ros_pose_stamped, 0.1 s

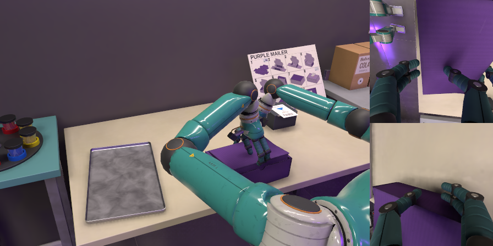R 687 -33 62, 9 42 -90, 22 -89 -39, 39, tips 0 -29 146, 12 28 147, -12 27 146. L 529 10 113, -4 -24 -97, 100 5 -5, 47, tips 0 33 145, 12 -32 146, -12 -31 146. Base. Camera -204 537 713, 82 -31 -48, -36 -93 -1
right_pose: {position: {x: 0.6871, y: -0.0326, z: 0.0624}, orientation: {x: -0.970, y: -0.101, z: -0.069, w: 0.210}}
right_gripper: {position: 0.0389}
right_thumb: {thumb_x: 0.0000, thumb_y: -0.0285, thumb_z: 0.1457}
right_index: {index_x: 0.0115, index_y: 0.0278, index_z: 0.1466}
right_middle: {middle_x: -0.0115, middle_y: 0.0270, middle_z: 0.1464}
left_pose: {position: {x: 0.5294, y: 0.0097, z: 0.1125}, orientation: {x: 0.680, y: 0.723, z: -0.101, w: 0.070}}
left_gripper: {position: 0.0470}
left_thumb: {thumb_x: 0.0000, thumb_y: 0.0330, thumb_z: 0.1450}
left_index: {index_x: 0.0115, index_y: -0.0315, index_z: 0.1462}
left_middle: {middle_x: -0.0115, middle_y: -0.0307, middle_z: 0.1461}
base: {forward: 0.0000, left: 0.0000, turn_left: 0.000}

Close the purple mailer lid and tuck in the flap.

right_pose: {position: {x: 0.6871, y: -0.0328, z: 0.0626}, orientation: {x: -0.970, y: -0.101, z: -0.069, w: 0.210}}
right_gripper: {position: 0.0391}
right_thumb: {thumb_x: 0.0000, thumb_y: -0.0286, thumb_z: 0.1457}
right_index: {index_x: 0.0115, index_y: 0.0279, index_z: 0.1465}
right_middle: {middle_x: -0.0115, middle_y: 0.0272, middle_z: 0.1463}
left_pose: {position: {x: 0.5242, y: 0.0090, z: 0.0935}, orientation: {x: 0.679, y: 0.723, z: -0.109, w: 0.065}}
left_gripper: {position: 0.0498}
left_thumb: {thumb_x: 0.0000, thumb_y: 0.0338, thumb_z: 0.1455}
left_index: {index_x: 0.0115, index_y: -0.0328, index_z: 0.1459}
left_middle: {middle_x: -0.0115, middle_y: -0.0337, middle_z: 0.1465}
base: {forward: -0.0002, left: -0.0001, turn_left: 0.000}
